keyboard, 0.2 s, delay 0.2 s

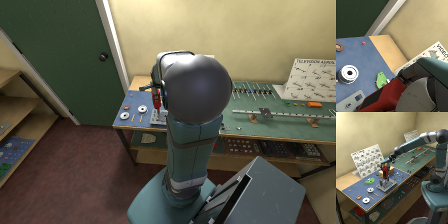R -66 506 563, 2 100 -2, -24 2 97, 37, tips 18 19 125, 21 70 126, 4 72 125. Base. Head -43 49. Camera 735, 0 75 66, 100 0 0

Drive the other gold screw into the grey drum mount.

> f2 x15
